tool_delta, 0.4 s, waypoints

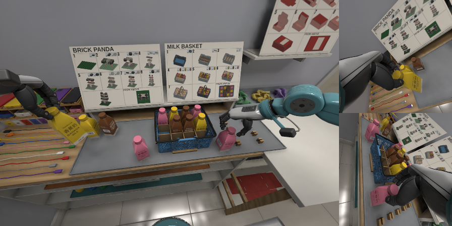R 256 376 288, 0 100 0, -79 0 61, 46, tips 15 16 125, 21 77 125, 4 77 125. L -346 226 241, 0 100 0, 31 0 -95, 22, tips 15 -28 124, 22 -66 125, 4 -65 125. Camera 517, 0 69 72, 100 0 0

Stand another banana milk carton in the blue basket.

R500499500500500500501t500500500i500500500m500499500 L652502501500500554485t503472490i499518494m501510496
